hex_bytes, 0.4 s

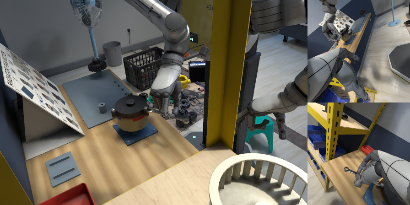R 19 447 579, 11 98 -16, -58 -7 -81, 0, tips 18 43 123, 20 60 124, 7 49 68, -11 47 61. L 266 501 549, 0 100 1, 95 0 -31, 104, tips 9 10 133, 26 -112 134, 7 -112 135, -11 -43 71. Base. Camera 553, -5 56 82, 100 8 0

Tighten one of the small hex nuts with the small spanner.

7E977B7FB8427FE69AFFF800800800800800800800800800800800800800800800800800800017800800800800800800800800800800800800800800800
